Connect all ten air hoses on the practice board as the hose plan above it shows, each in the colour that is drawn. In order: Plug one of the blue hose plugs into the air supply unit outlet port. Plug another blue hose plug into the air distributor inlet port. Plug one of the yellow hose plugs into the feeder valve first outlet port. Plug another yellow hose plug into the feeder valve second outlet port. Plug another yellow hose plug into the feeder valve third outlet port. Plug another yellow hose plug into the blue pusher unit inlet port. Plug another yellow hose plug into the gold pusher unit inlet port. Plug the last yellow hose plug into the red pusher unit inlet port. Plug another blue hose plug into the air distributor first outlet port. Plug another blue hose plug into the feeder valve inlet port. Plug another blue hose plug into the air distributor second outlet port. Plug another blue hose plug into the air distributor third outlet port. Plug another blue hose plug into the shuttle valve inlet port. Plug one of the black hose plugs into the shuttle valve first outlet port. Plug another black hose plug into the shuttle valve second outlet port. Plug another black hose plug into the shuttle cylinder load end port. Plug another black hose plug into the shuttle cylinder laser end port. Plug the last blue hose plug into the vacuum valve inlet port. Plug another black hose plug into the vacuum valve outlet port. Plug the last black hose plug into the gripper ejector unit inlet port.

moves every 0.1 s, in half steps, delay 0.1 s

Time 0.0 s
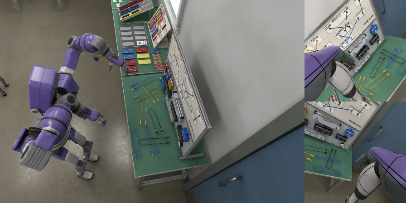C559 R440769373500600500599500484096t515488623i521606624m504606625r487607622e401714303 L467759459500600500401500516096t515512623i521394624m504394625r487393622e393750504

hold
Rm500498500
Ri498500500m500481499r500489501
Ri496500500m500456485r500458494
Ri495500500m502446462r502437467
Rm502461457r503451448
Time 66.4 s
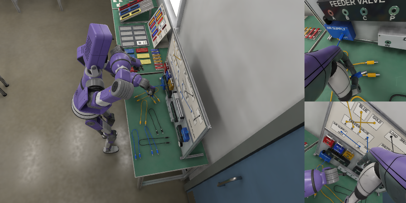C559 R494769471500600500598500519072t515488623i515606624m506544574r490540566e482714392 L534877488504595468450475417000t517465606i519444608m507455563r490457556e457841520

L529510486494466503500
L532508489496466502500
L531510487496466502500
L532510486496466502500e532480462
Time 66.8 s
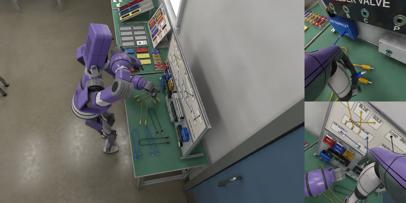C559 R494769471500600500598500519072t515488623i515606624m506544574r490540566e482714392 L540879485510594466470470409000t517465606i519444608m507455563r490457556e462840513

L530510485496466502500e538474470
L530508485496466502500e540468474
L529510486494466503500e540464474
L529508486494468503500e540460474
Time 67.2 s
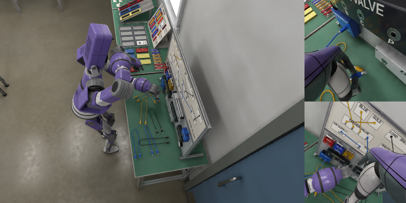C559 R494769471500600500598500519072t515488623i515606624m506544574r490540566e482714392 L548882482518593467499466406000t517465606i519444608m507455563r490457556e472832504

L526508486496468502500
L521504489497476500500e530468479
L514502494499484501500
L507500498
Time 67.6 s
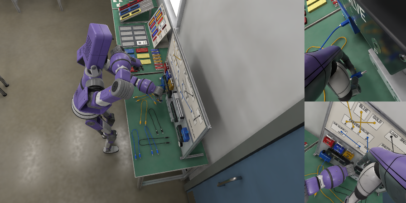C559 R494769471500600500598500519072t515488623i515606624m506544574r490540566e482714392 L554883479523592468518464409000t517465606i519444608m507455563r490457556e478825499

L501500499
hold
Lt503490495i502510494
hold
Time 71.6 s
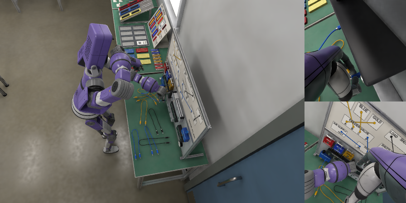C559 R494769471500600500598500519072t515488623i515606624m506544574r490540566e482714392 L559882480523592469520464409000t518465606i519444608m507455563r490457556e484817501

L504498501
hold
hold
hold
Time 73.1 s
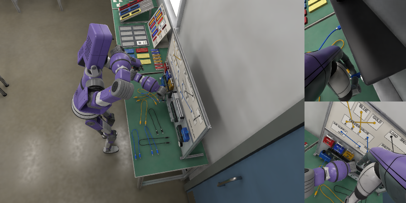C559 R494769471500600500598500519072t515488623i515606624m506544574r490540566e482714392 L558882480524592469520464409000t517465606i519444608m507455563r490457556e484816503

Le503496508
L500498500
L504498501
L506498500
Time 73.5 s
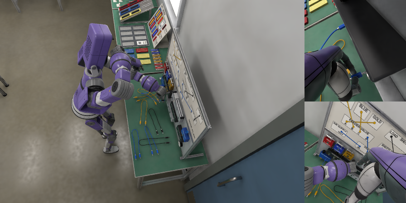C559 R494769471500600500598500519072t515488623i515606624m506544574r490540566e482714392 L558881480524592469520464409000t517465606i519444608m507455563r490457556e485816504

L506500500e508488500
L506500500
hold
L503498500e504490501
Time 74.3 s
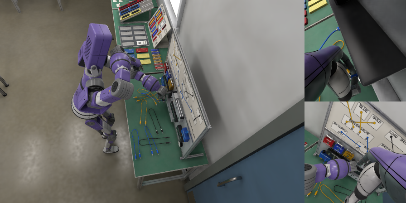C559 R494769471500600500598500519072t515488623i515606624m506544574r490540566e482714392 L559881480523592469520464409000t517465606i519444608m507455563r490457556e487813503

hold
L503500500
hold
hold
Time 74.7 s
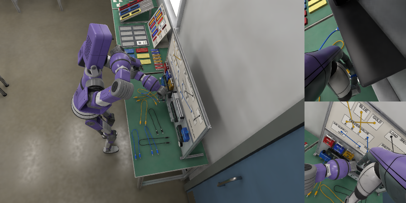C559 R494769471500600500598500519072t515488623i515606624m506544574r490540566e482714392 L559881480523592469520464409000t516464606i519444608m507455563r490457556e487813503

hold
hold
hold
hold
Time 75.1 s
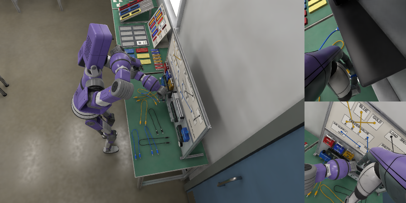C559 R494769471500600500598500519072t515488623i515606624m506544574r490540566e482714392 L559881480523592469520464409000t516464606i519444608m507455563r490457556e487813503

Lt504491496
hold
hold
hold
hold
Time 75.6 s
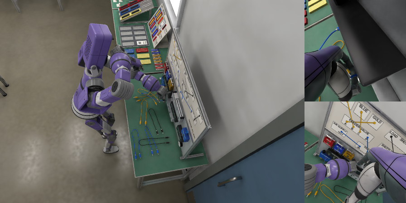C559 R494769471500600500598500519072t515488623i515606624m506544574r490540566e482714392 L559881480523592469520464409000t517465606i519444608m507455563r490457556e487813503

hold
hold
R502502491505500507500t500503501i500498501 L500500500e503494506
R505504483509500514500t500508502i500493502m500500499r500501499e521528468 L497500500
R506508473512500519500t500501500i500498500m501500500 L494502497
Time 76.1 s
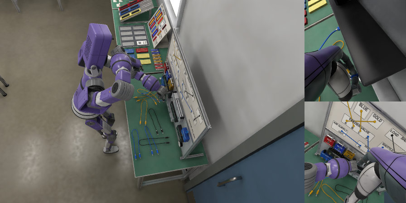C559 R494769470497600502598503519069t515489624i515604624m506544574r490540566e482715390 L559881480524592469520464409000t518465606i519445608m507455563r490457556e487812504

R507510466515500525500t500504500i500497500m500500501 L491502498e502500513
R506510464517500529500t500508502i500495501m500500499
R506508464517502529500t500520503i500484502m500500497r500500497
R506508464518502530500t500504500i500503499m500500501r500500501
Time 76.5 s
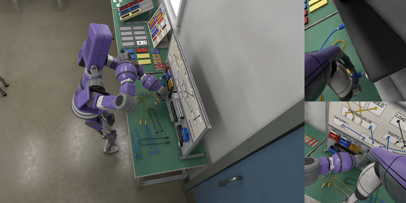C559 R495771463475595516596522520049t515501626i516587628m506544573r490541565e488728374 L558881480524592469520464409000t518465606i519445608m507455563r490457556e487812506

R508508467518504528500t500497498i500507497m500500502
R511506470518504528500t500494498i500508497
R514506470517504529500t500500499i500499497
R516506468517506529500t500504499i500499499
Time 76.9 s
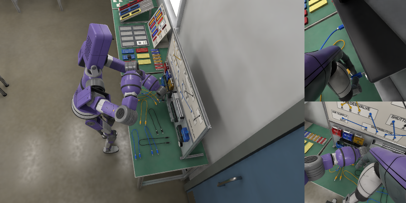C559 R496772457458586528590537521053t515500625i516592626m506544575r490541566e488736365 L558881480523592469520464409000t518465606i519445608m507455563r490457556e487812506

R517506470517508529500t500504497i500495494
R518506468515508528500t499506493i499495493
R520504467515508528500t500511499i500492500m500500499r500500499
R521504465515510528500t501522498i501481499m500500497r500500497
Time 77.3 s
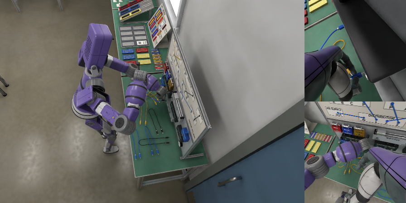C559 R500773450441569542581555522040t515509620i515584621m506544574r490541566e486749355 L558881480523592469520464409000t518465606i519445608m507455563r490457556e487812506

R524506465515512530500t500500496i500497492m500500499r500499500e482530472
R524510465514512529500t500493494i500505492m500500501
R524512465515512528500t499493492i499508493
R527516465514514526500t500500492i501499493
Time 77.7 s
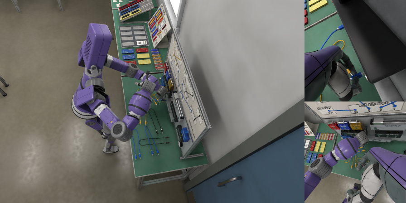C559 R505774443433550554569569523036t515511615i515581613m506544574r490540566e482756349 L558881480523592469520464409000t518465606i519445608m507455563r490457556e487812505

R530518462513514528500t501504492i501496494
R532520462513514528500t501505495i501496497
R532522462513516528500i500496499
R532522462511516526500t500504499i500495500
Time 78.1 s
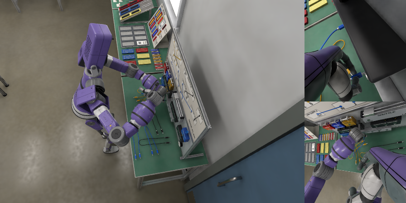C559 R511777436431532565558578523029t516516607i516576608m506544574r490540566e480761346 L558881480523592469520464409000t518465606i519445608m507455563r490457556e487812506

R532524462510518525500t500505499i500495500
R534526463510518525500t501505499i501495500
R531524466510518525500i501496500
R519514479505510515500
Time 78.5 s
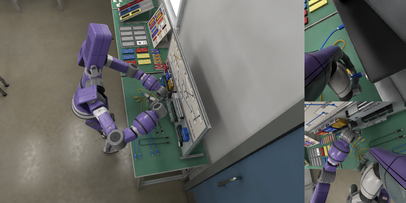C559 R519782427437511577543588523019t517522606i517569608m506544574r490540566e476767343 L558881480523592469520464409000t518465606i519445608m507455563r490457556e487812506

Rt500501500i500499500
Rt500502500i500498499
R499500501500500500500t500504499i501494498m500500498r500501498
R500500500t500501500i500499500m499500500r500501500
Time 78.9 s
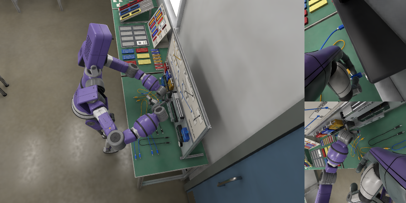C559 R520783426438509578541588523015t517525606i518566607m506544574r490540566e476768343 L558881480523592469520464409000t518465606i519445608m507455563r490457556e487812506

R511512494505506510500t500501501i500500501m500500501
R525526488508512521500t500505499i500497499m500500499r500500499
R534534490508516527500t500503500i500497500m500500501r500499500
R538536500510516528500t501504500i500497501m500500501
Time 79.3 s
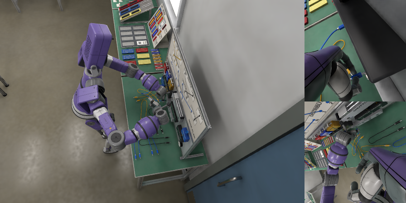C559 R525787425443497582531592524010t517529606i518563606m506543573r490540565e477770343 L558881480523592469520464409000t518465606i519445608m507455563r490457556e487812505

R537536507510514528500t501505499i501496499m501500500
R537542510510514531500t500499500i500499500m500501500r500500501e525508515
R537546510510516531500t500499500i500499500m499500500
R534550510510516528500t501505498i501494498m500500498r500501498
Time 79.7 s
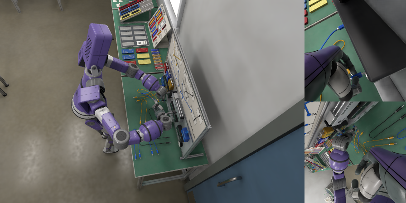C559 R533795427455479587512595529008t517530606i518562607m506544574r490540566e483772347 L557882480523592469520464409000t518465606i519445608m507455563r490457556e487813507

R530550511508516527500t500501501i500500501m500500501r500501500
R530556511507518528500t500500501i500503501m500500501
R525556512507518528500i499504501r500500501
R518558513507518528500
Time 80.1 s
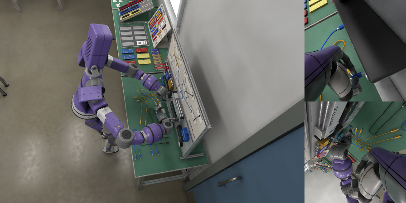C559 R540805429470468590498594533006t518532606i518562608m506544574r490541566e486776349 L558881480523592469520464409000t518465606i519445608m507455563r490457556e487813507

R516564515506518529500
R516568515506518529500
R513574512506518529500e514530518
R507576510506518529500
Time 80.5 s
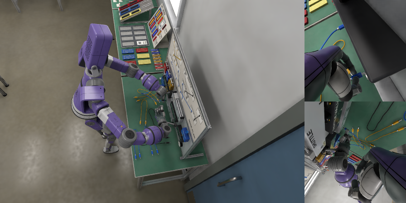C559 R544819432490459591482590539006t518532606i518562607m506544574r490541566e489783352 L558881480523592469520464409000t518465606i519445608m507455563r490457556e487813507

R506576511504518528500
R502580515504518528500 Lt501490495
R497578519503520527500
R491582522503520527500
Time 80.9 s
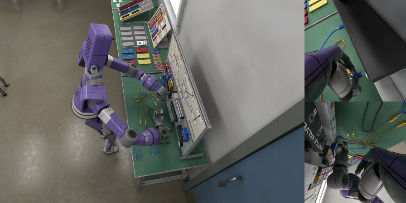C559 R546838436514456589468583546006t518532606i518562607m506544574r490541566e491793356 L558881480523592469520464409000t518465606i519445608m507455563r490457556e487812506

R484588523503520530500e499542518
R480588522501518528500
R482568516499514521500
R488548510499510516500
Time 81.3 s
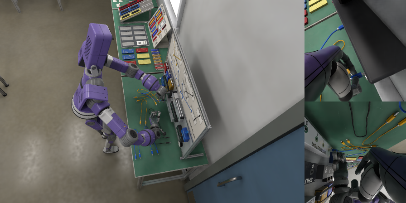C559 R543856440534460585459575552006t518532606i518562607m506544574r490541566e490803360 L558881480523592469520464409000t518465606i519445608m507455563r490457556e487812506

R495520506
R499506501500502503500
hold
hold
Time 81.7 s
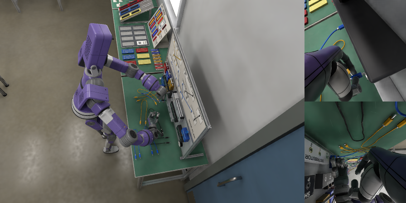C559 R542859441537461584457573553006t518532606i518562607m506544574r490541566e490804361 L558881480523592469520464409000t518465606i519445608m507455563r490457556e487812506

L500500500500500497500
hold
L500500503501500496500
L501498501501500496500
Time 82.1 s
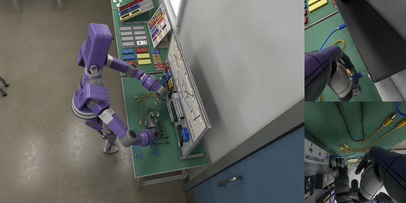C559 R542858441537461584457573553006t518532606i518562607m506544574r490541566e490804360 L558881480526592469519464409000t518465606i519445608m507455563r490457556e487812507

L500498503501500496500
L500498500501500496500
L500500500
hold
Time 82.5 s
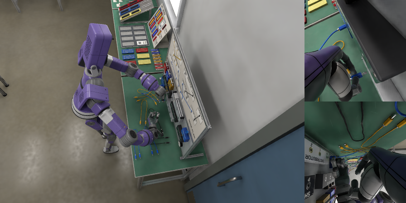C559 R542858441537461584457573553006t518532606i518562607m506544574r490541566e490804360 L558881480528591470518464409000t518465606i519445608m507455563r490457556e486813508

hold
L503500500
hold
L504498501
L506498503e506492503
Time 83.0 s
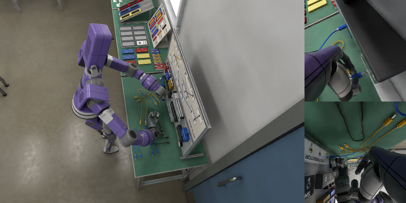C559 R542858441537461584457573553006t518532606i518562607m506544574r490541566e490804360 L558881480528591470518464409000t518465606i519445608m507455563r490457556e486813508

L507498501
L507500501
L506498500e504490498
L504498501
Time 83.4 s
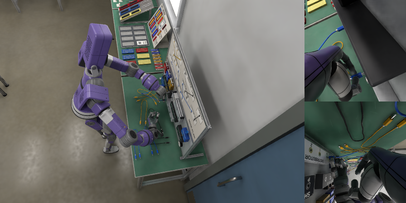C559 R542858441537461584457573553006t518532606i518562607m506544574r490541566e490804360 L560881481528591470519464409000t518465606i519445608m507455563r490457556e487812507

L507498501
L508498500e505488494
hold
hold
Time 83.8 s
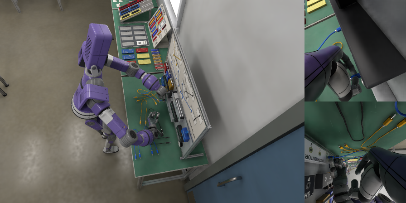C559 R542858441537461584457573553006t518532606i518562607m506544574r490541566e490804360 L560881481528591470518464409000t518465606i519445608m507455563r490457556e489809507

hold
hold
hold
hold
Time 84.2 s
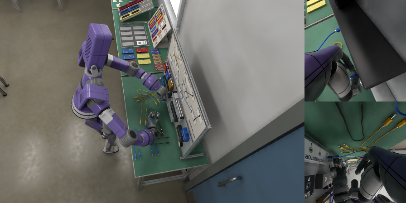C559 R542858441537461584457573553006t518532606i518562607m506544574r490541566e490804360 L560881481528591470519464409000t518465606i519445608m507455563r490457556e489809507

L504500501500500497500t502487493i502512491
L507500501t503480488i504518486m500501501
L509500502500500497500t503478485i504521483
L509500502t504476484i505522482
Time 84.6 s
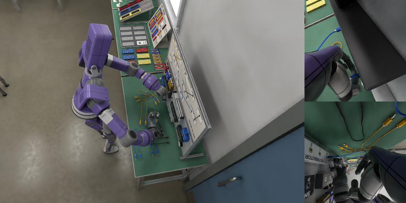C559 R542858441537461584457573553006t518532606i518562607m506544574r490541566e490804360 L561881481529591469518464409000t517464606i519444608m507455563r490457556e488810507

L510500504500500497500m500500499
L512500505
L513500507501500496500
L513500507
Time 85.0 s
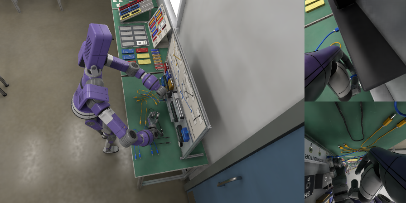C559 R542858441537461584457573553006t518532606i518562607m506544574r490541566e490804360 L562881481530590469517463409000t517464606i519444608m507455563r490457556e488810507

hold
L509498505
hold
hold
